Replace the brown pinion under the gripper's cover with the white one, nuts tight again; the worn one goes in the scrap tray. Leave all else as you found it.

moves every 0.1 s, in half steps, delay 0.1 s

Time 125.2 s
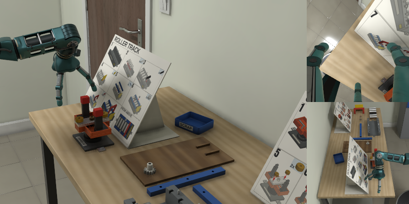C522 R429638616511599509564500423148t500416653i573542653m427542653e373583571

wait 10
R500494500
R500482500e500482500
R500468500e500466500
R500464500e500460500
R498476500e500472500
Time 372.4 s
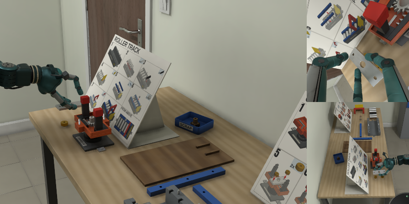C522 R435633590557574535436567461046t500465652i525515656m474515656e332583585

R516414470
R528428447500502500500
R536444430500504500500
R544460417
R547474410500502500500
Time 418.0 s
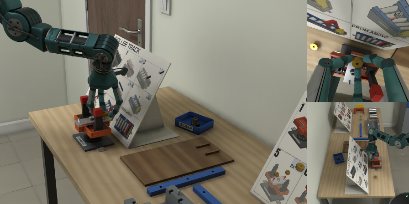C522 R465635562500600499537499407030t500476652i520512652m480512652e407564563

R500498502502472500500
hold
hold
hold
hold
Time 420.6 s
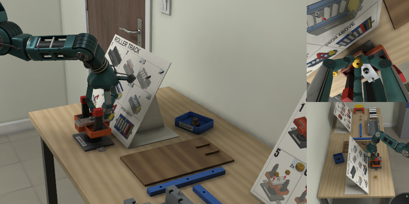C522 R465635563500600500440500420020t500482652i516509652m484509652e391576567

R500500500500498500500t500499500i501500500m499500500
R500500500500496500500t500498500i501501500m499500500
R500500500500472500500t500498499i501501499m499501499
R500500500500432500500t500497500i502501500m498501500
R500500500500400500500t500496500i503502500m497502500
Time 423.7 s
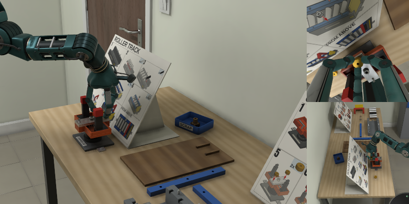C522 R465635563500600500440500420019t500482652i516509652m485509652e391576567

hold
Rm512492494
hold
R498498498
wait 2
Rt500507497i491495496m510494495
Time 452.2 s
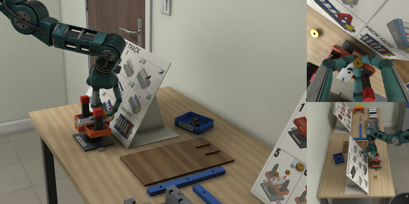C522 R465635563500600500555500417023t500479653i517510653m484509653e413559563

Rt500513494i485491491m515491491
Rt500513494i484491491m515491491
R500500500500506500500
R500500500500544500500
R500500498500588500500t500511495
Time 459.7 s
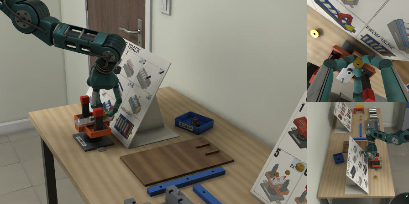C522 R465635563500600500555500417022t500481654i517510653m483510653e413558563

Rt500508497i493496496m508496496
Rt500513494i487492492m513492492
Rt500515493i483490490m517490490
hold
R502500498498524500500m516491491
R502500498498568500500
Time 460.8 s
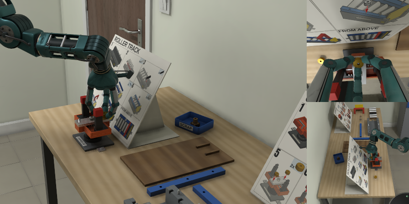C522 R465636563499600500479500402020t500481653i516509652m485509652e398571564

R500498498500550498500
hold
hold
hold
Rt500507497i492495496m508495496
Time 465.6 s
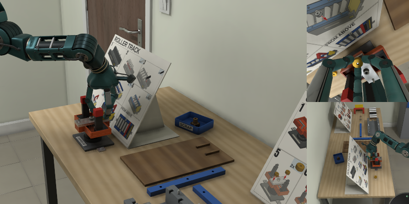C522 R465635563500600500441500419023t500481652i517510652m483510653e391576567

R500500500500414500500t500499499i501501499m498501499
R500500500500390500500t500497499i503502499m497502499
R500500500500386502500i502501500m498501500
R500498500500386502500m498501500
R500498502500392502500t500499501i501501501m498501501
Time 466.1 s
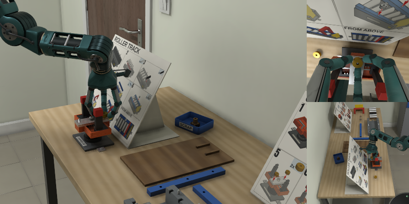C522 R465636563500600499517499401029t500477651i520511651m481511652e403567563

R500498502502430500500t500499501
R500498502502472500500t500499501
hold
hold
Rt500503500i498499500m503498500
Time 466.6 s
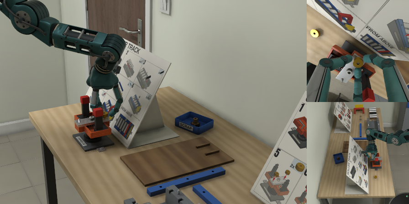C522 R465635563500600500556500417031t500476652i521512652m479512653e413559563

Rt500505500i496498500m505497500
Rt500505500
Rt500505500i496498500m505497500
Rt500501500i496498500m501500500
Rt500501500i499499500m502499499
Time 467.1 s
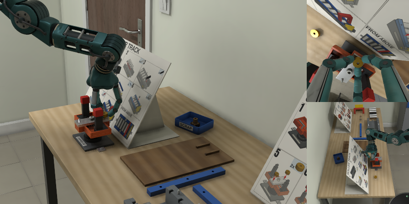C522 R465635563500600500555500417022t500481653i517510653m483510653e413559563

Rt500513494i484491491m517490490
Rt500523487i473484481m529483480
R500500500498508500500t500524486i472484479m529483479
R502500500498546500500t500522487i472484480m528484480
R502500500500588500500
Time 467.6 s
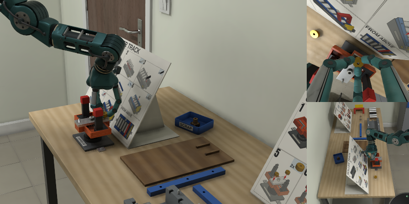C522 R464635563500600499551499414018t500483652i516509652m485508652e412559563

R502498498500610498500t500523487i471483479m529483479
R502498498500616498500t500526484i467481474m532481474
R502500498500618498500t500529481i464479470m535480470
R500498498500610498500t500530480i463479468m536479468
R500498498500574498500m536479469
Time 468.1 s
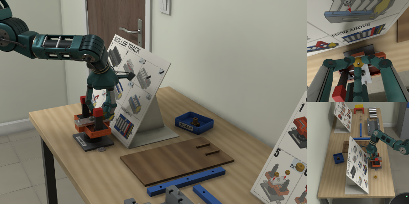C522 R465635563500600500460499409018t500484651i516509652m486508651e396572565

R501498496t500529481
hold
hold
Rt500522487i471483479m531483478
Rt500508496i489494494m512493494
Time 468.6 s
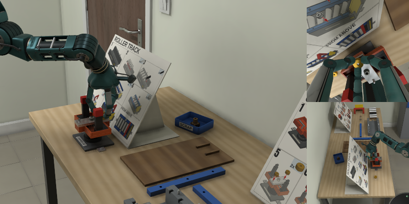C522 R465635563500600500441500420017t500484651i515508651m484509652e391576567

R496500497500498500500t500499500i501500500m501500500
R496500497500490500500t500499500i501501500m499500500
R496500497498454500500t500499500i501501500
R498502500498414502500t500499499i501501499m499501499
R498502500500390502500t500498499i503502499m497502499
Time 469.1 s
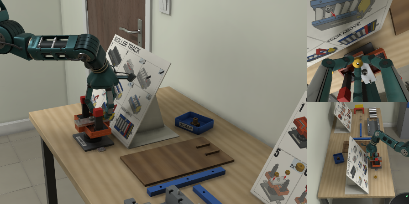C522 R465635563501600499459499409023t500480652i517510652m482510653e393575566

R500500500502386502500m497502500
R500498500502386500500i502501500
R500498500500392500500
R500498502500430502500
R500498502500472502500
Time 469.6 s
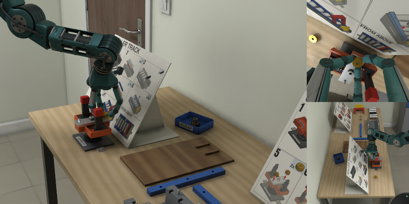C522 R465635563501600499551499414029t500478651i520511651m480512652e410561563

Rt500499501
R500498500500500500500t500498501i501501501
Rt500500501i500500501m502499500
Rt500503501i498499501m504498500
Ri497498500
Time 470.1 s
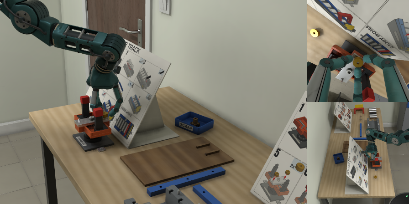C522 R465635563500600500556500417029t500477652i520512652m480511652e413558563

Rt500505500i496498500m504498500
Rt500505500i496498500m504498500
Rt500501500i496498500m500500499
Rt500507497i492495496m509495496
Rt500519489i477487485m524486484
Rt500524485i472484479m530483479
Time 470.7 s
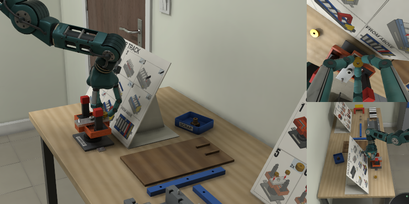C522 R465635563500600500555500417020t500482653i516509652m484509652e413558563

Rt500523486i473484480m528484480
R500500500500508500500t500522487m527484481
R500500500500546500500i473485481
R500500500500588498500
R502498498500612498500t500523486i471484479m529483479
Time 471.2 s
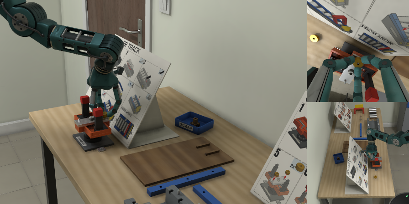C522 R464636563499600499538500407018t500484651i516509652m486508651e411560563

R502498498500618498500t500526485i467481474m531482476
R503500496500618500500t500528482i463479469m534480471
R498500500500612498500t500530481m537479468
R502500500500574498500t500531480m536480470
R501500496500534498500
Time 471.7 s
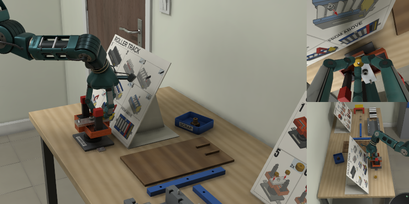C522 R465635563499600500452500412017t500484651i516509651m486508651e393574566

hold
hold
R500500498500500500500
hold
Rt500527482i462478469m535481471
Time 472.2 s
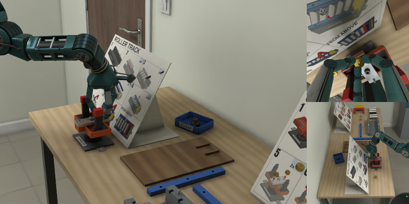C522 R465635564500600500442500418017t500486651i518510651m487508651e391576567

R501500496
R500500500500500500500m535481471
Rm535482471
Rm535482471
Ri462478468m535482471
Rt500526484i463479471m534483473
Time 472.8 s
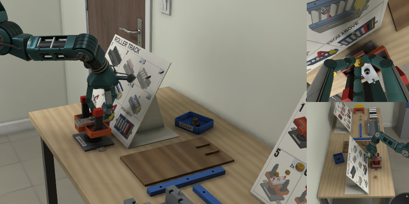C522 R465635564500600500444500417017t500486651i518510651m487508651e391576567

R501500496500506500500t500513493i480488489m518491489
R501498494500508500500t500499500i499500500m501500500
R501498492500508500500i501500500m499500500
Rt500499500i501500500m499501500
Rt500500499i501501499m499501499
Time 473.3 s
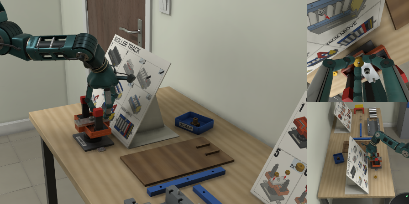C522 R465635563500600500441500419022t500482652i519511652m485509652e391576567

Rt500499499i502501500m498501500
Rt500499499m498501500
Ri501500500
Rt500500499i499500500
hold
R500490500t500501499
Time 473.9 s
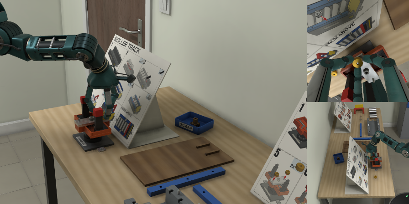C522 R465635563500600500440500420027t500479651i520512652m482510651e391576567

R500476500
R498454500500502500500
R498436502t500498501i501500500m498501500
R488430514500502500500t500497502
R471440536500502500500t500496502i501501501m497501501
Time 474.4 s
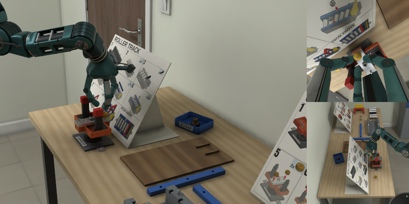C522 R465625563500600500439500420027t500479651i520512652m481511651e391576567

R451464560
R437486576500504502500
R431504583
R429516583500504500500
R437528576
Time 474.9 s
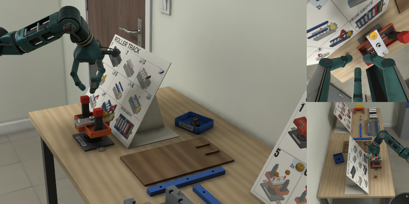C522 R451619580500600499437500422032t500476652i521512653m479512652e379581574

R442544568502504500500
R456562552
R473578533
R488586514
R495584503500502500500
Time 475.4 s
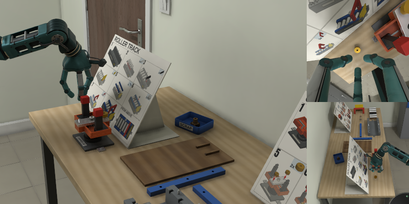C522 R439633593500600500436500423032t500476652i521512653m479512652e363585578

R500570500
R500550498
R500526500
R500510500
R500502500
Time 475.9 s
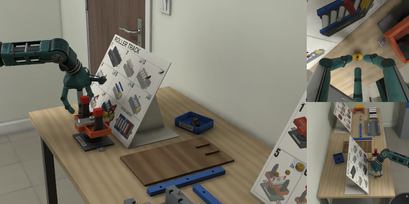C522 R439647593500600499435500424032t500476652i521512653m479512652e362585578

hold
R500500500
hold
R500502500t500498500i502501500m498501500
R500510500
R500520500
R502528500
R502530500
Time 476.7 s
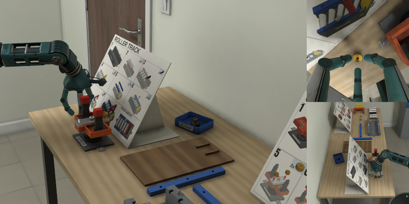C522 R439649593500600500435500424035t500474652i523513653m478513652e362585578

R502524500
R500516500
R500508500
hold
hold
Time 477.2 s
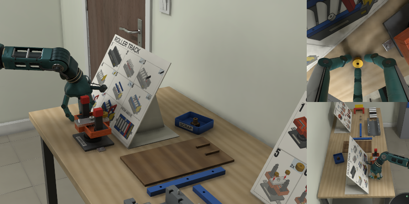C522 R440654593500600500435500424036t500474652i523513653m477513652e363585578

Ri499499500
Rt500504500i495497500m504498500
hold
Rt500504500i495497500m504498500
Rt500504500i495497500m504497500
Rt500504500i495497500m504497500
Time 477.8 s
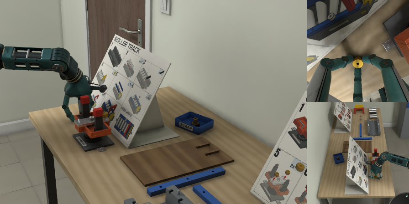C522 R440655593500600500435500424027t500478652i518511653m481511652e363585578

Rt500504500i495497499m504497500
Rt500501500i497498499m502499499
Rt500505497i491495495m508495495
Rt500510495i485491491m514492492
Rt500513494i483490490m516490491
hold
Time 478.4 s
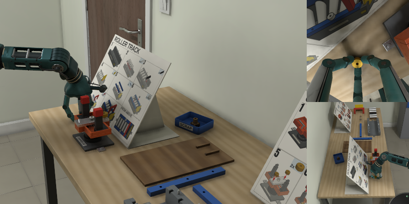C522 R440655593500600500435500424020t500481652i515509652m484509652e363585578

hold
R500482500m515491492
R500462500
R500438500500498500500
R500420500500496500500
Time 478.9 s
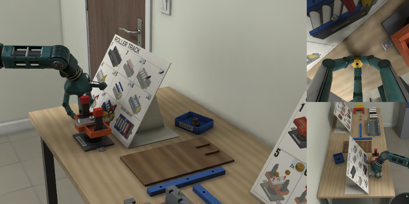C522 R440651593500600500435500424019t500481652i514508652m484509652e362585578

R503408494500494500500
R504408484500494502500
R507414463500492502500
R510424443500490502500
R513436421500488500500
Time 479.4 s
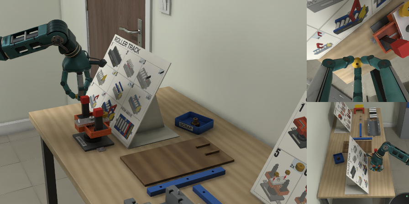C522 R440629590500600500439500421019t500481652i514508652m485509652e364585577

R517446408500488500500
R518454400500488502500
R519462398500488502500
R518476402500486502500
R515494411500486502500t500513494i485490491m514491492
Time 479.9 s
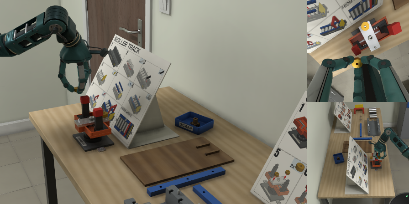C522 R444616567500600500447500415019t500481652i514508652m485509652e376582570

R511524437500490500500i485490491m514491492
R505550464498492500500i485490491m514490492
R502564486498494500500i485490491m514490492
R499564496498496500500i485490491m514490492
R498554500i486490491m514490492
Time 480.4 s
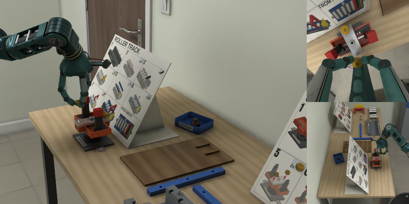C522 R447623552500600500455500410019t500481652i514508652m485509652e380580564

R500536500i486490491m514490492
R500518500i486490492m513490493
Ri486490492m513490493
Ri486490492m513490492
Ri486490492m514490492
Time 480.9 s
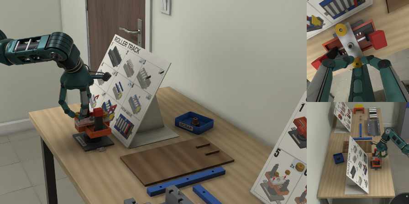C522 R446631552500600500456500410019t500481652i514508652m484509652e379580565

R500500500i486490492m513490492
R500504500i486490492m513490492
R502508500i486489491m513490492
R502510500i486489491m513490492
R500510500i486489492m513490493
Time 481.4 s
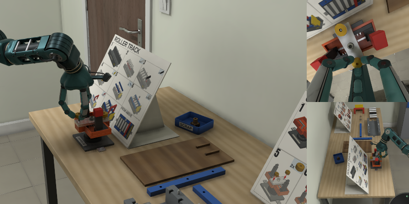C522 R446632552500600500456500410019t500481652i514508652m485509652e379580565

R498510500i486489492m513490492
R500510500500506500500t500513493i486489492m513490492
R500506500500544500500i486489491m513489492
R500502500500586500500i486489491m513489492
R500500500500610500500t500513494i487489492m513489492
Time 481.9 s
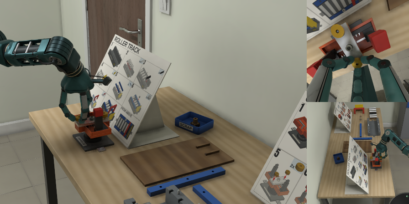C522 R446635552500600500446500416019t500481652i514508652m484509652e377581566

R500500502500614500500i487489492m513489492
R500500502498614498500i487489492m513489492
R502500500498606498500i487489492m513489492
R504500501500570498500i487489492m513489492
R504500501500530498500i487489492m513489492
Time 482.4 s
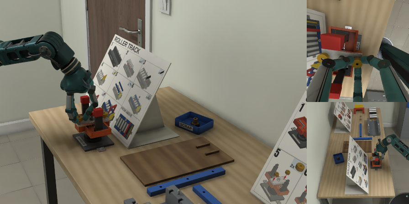C522 R446635552499600500400499496019t500481651i514508652m484509652e367584573

Ri487489492m513489492
Ri487489492m513488492
Rt500510496i490491494m510491494
R504500501500498500500t500503498i496497498m504497498
R502498502500496500500t500499500i501500500m499500500
Rt500499500
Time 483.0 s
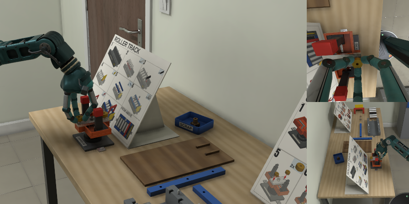C522 R446635553500600500400500510020t500481652i515509652m484509652e366585573

R502500502500488502500t500498500i501501500m499501500
R502500502500454502500t500498500i501501500m498501500
R500500500502414502500t500497500i502501500m497502500
R500500498502392500500t500499500i501501499m498501500
R502500498502386498500
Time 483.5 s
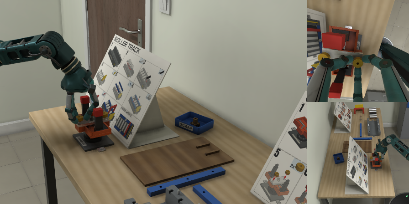C522 R446634553499600499402499479027t500478652i518510653m481511652e368584572

R502500500502386500500t500499500i503502500m499501500
R500498500502394500500
R500498500502432500500
R500500500500472500500t500499501
hold
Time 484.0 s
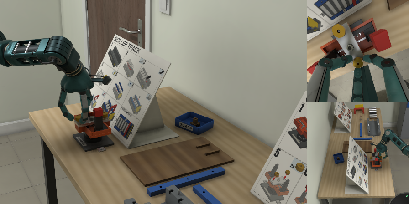C522 R447634553500600500455500411031t500476652i521512653m479512652e379581565

hold
hold
hold
hold
R500502498
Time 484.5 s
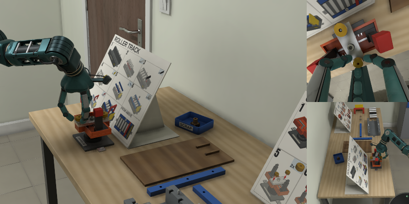C522 R446634553500600500457500410032t500476653i521512653m479512652e379580565

hold
hold
hold
Rt500505500i495497500m504498500
hold
Rt500506500i495497500m504498500
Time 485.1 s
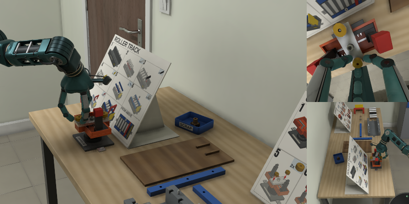C522 R446635553500600500457500410028t500478653i519511653m481511652e379580565

Rt500501500i495497500m504498500
Ri495497500m501500500
Rt500504498i496498498m503498498
Rt500510496i491495494m509495495
Rt500512495i488493493m512493494
R500500500500524500500
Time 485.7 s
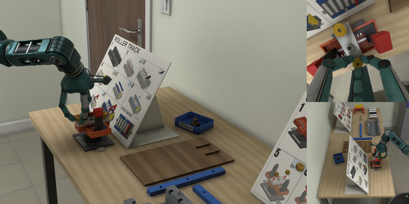C522 R447635553500600500457500410021t500480653i515509653m483510652e379580565

R498500500500568500500
R498500500500600500500
R498500502500612500500i488493494m512493494
R498500502500616500500t500512495i487492493m514492493
R498500502498616500500t500513494i485491491m515491492
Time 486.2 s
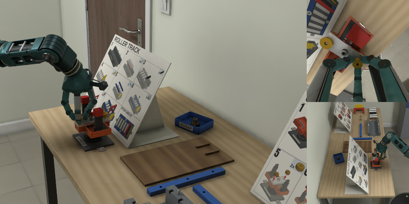C522 R446635553499600500419499441020t500481652i515508652m484510652e371583569

R500500502498590498500t500514494i484491491m516490492
R500498502498548498500m516490492
hold
hold
Rt500509496i489493494m511493494
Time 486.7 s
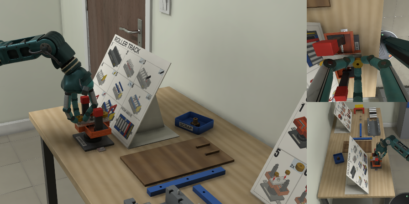C522 R446635553500600500400500510019t500482652i515509652m484509652e366585573

Rt500505498i494497497m506496497
R500500502500498500500t500501500i499500500m501500500
Rt500499500i501500500m499500500
R500500500500498500500t500499500i501500500m499501500
R500500500500474500500t500498499i501501499m498501499
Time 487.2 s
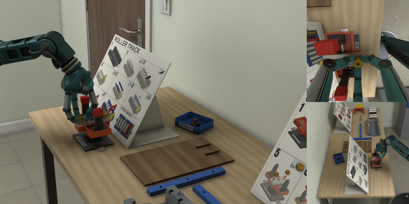C522 R446635553500600500400500508023t500480653i517510653m483510653e366585573

R498500500500432500500t500497499i502501499m498501499
R498500500500400500500t500495500i505503500m496502500
R502500498500388500500t500497500i504502500
R502500498500386500500
R502500498502386500500
